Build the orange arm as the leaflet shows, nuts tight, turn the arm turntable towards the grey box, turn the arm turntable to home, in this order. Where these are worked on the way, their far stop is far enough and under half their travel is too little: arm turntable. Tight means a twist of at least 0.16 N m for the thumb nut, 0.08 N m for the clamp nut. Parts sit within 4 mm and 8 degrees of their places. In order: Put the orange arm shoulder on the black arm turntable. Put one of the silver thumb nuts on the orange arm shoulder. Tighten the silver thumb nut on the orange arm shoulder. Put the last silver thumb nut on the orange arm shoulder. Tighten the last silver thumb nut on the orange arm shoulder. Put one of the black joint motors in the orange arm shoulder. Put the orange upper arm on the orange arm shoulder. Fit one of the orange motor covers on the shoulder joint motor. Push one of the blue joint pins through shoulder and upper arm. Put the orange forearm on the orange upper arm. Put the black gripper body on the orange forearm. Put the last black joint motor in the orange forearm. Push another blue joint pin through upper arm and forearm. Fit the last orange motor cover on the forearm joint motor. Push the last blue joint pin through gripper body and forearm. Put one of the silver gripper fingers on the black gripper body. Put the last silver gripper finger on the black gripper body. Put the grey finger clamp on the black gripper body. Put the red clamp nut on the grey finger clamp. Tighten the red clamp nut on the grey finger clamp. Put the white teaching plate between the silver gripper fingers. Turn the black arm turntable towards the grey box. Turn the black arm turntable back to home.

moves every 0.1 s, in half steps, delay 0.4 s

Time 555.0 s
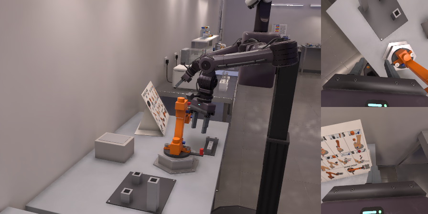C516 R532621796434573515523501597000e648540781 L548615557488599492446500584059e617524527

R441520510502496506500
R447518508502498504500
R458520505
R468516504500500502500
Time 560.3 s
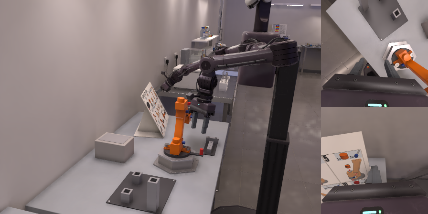C516 R494637790426566513517501598000e611554768 L548615557488599493446500584059e617524527

R501498488
R501498490
R501498488
R501498488
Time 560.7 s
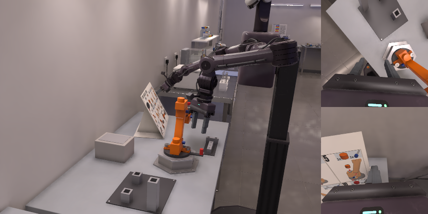C516 R494637788426566513517500598000e611554768 L548615557488599493446500584059e617524527

R503500490
R501500488
R501500488
R501498488
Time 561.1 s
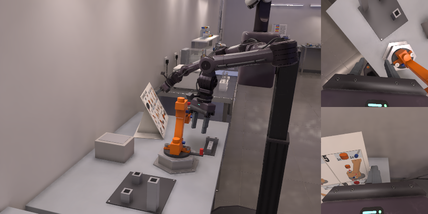C516 R493637785426566513517500598000e611554768 L547615557488599493446500584059e617524527

R503498488
R503498492
R502498496
hold
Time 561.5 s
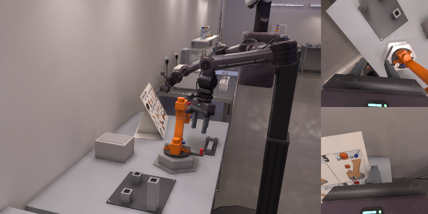C516 R493637783426566513517500598000e611554768 L548615557488599493446500584059e617524527

hold
hold
R502498498
R500498494
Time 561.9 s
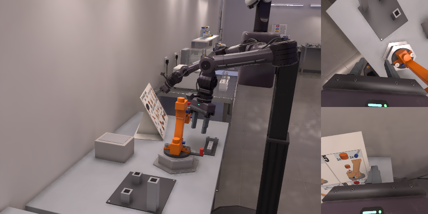C516 R493637781426566513517500598000e611554768 L547615557488599493446500584059e617524527

R501498490
R501498488
R501498488
R501498488
R501498488
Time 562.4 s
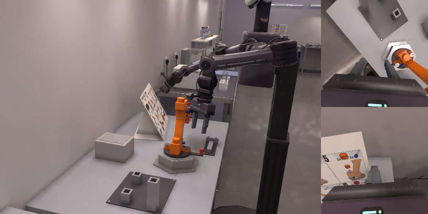C516 R493637780426566513517500598000e611554768 L548615557488599493446500584059e617524527

R503498490
R503498490
R501498488
R501498488
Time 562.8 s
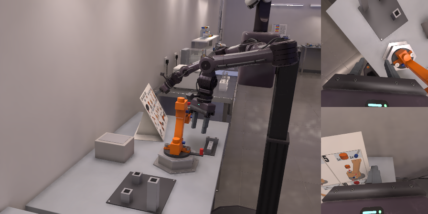C516 R492637778426566513517501598000e611554768 L547615557488599493446500584059e617524527

R501498488
R501498488
R501500488
R501500490
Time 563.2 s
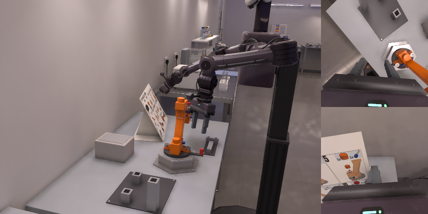C516 R492637775426566513517501598000e611554768 L548615557488599493446500584059e617524527

R501500488
R501498488
R503498488
R501498488
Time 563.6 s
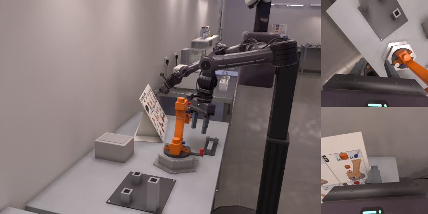C516 R492637773426566513517500598000e610554768 L547615557488599493446500584059e617524527

R501498490
R501498488
R503498490
R503498490
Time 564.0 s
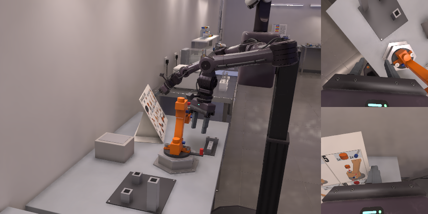C516 R492637770426566513517500598000e610554767 L547615557488599493446500584059e617524527

R501498490
R501500488
R501500488
R503500488
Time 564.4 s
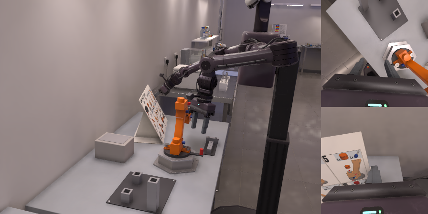C516 R491637768426566513517500598000e610555767 L547615557488599493446500584059e617524527

R503498490
R501498490
R501498488
R501498488
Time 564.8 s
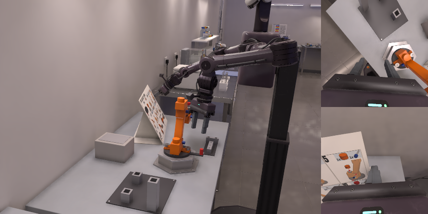C516 R491637765426566513517501598000e609555767 L547615557488599493446500584059e617524527

R501498490
R501498490
R501498488
R501498488
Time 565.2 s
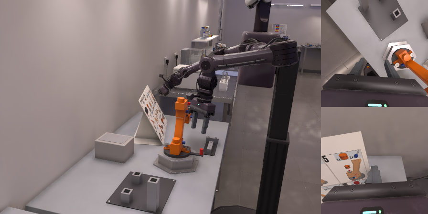C516 R491637763426566513517501598000e609555766 L547615557488599493446500584059e617524527

R501498490
R501498490
R501498488
R501498490
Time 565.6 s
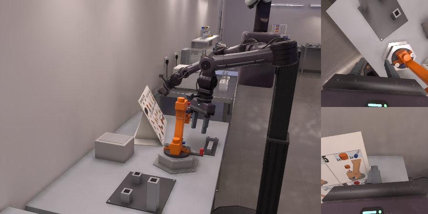C516 R490637760426566513517500598000e608555766 L547615557488599493446500584059e617524527

R503498490
R503498490
R501498490e490494495
R501498492
